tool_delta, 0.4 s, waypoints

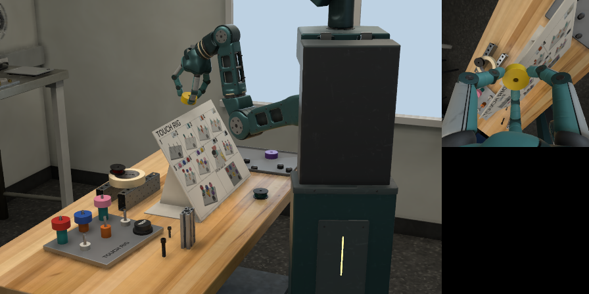R -104 456 1934, -23 94 23, 91 30 -29, 43, tips 0 -29 152, 27 16 152, -25 14 152. Base. Camera 780, 0 31 95, 100 1 0

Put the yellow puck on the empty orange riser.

R360437499500489478485t500513495i484491494m517491493 B500500500
